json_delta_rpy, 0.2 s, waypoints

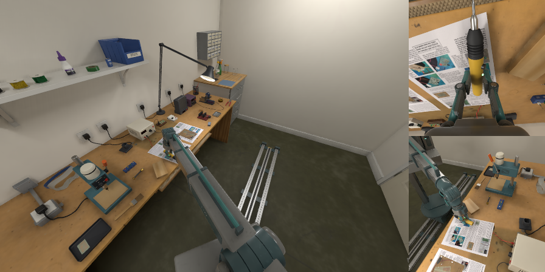R 782 176 31, 15 13 -98, -57 82 2, 24. Base. Camera 35 143 816, 72 -24 -66, -32 -95 0

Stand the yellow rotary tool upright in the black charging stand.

{"arm": {"position": {"x": 9.5, "y": 12.6, "z": 35.0}, "rotation": {"roll": 2.8, "pitch": 4.4, "yaw": -4.9}, "grip": 0.00}, "base": {"forward": 0.2, "left": -0.2, "turn_left": 0.0}}
